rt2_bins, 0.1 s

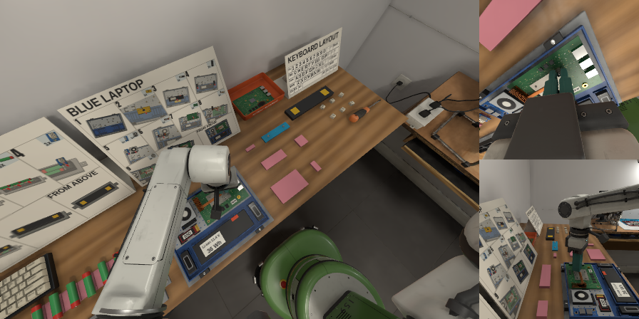R 610 144 43, -1 0 -100, -41 -91 0, 7. Base. Head -35 68. Camera 489 163 569, 31 -22 -93, -57 -82 0

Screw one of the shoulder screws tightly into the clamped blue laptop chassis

0 128 128 129 128 129 85 254 128 128 128 128 128
